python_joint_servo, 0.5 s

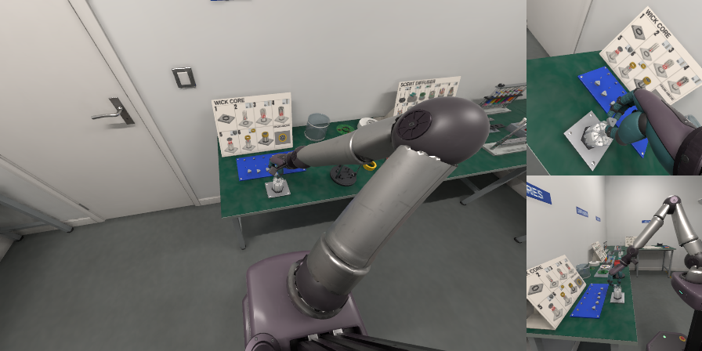R joints 48 31 46 120 -6 4 -30, 507 9 889, 3 1 -100, 92 39 3, 15, tips 15 31 125, 24 60 125, 6 63 126, -10 40 64, -22 40 58. Torso joints 638. Base. Head -9 52. Camera 16 142 1517, 61 -9 -78, -15 -99 0
arm.servo_j([0.830, 0.541, 0.803, 2.100, -0.100, 0.069, -0.522])
arm.gripper.move(0.015)
arm.move_thumb(0.015, 0.031, 0.125)
arm.move_index(0.024, 0.060, 0.125)
arm.move_middle(0.006, 0.063, 0.126)
arm.move_ring(-0.010, 0.040, 0.064)
arm.move_little(-0.022, 0.040, 0.058)
torso.move(0.638)
base.move(0.000, 0.000, 0.000)
head.move(-0.150, 0.901)

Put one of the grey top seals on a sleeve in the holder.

arm.servo_j([0.805, 0.535, 0.776, 2.099, -0.081, 0.071, -0.497])
arm.gripper.move(0.013)
arm.move_thumb(0.015, 0.032, 0.124)
arm.move_middle(0.006, 0.061, 0.125)
arm.move_ring(-0.010, 0.040, 0.065)
arm.move_little(-0.021, 0.040, 0.058)
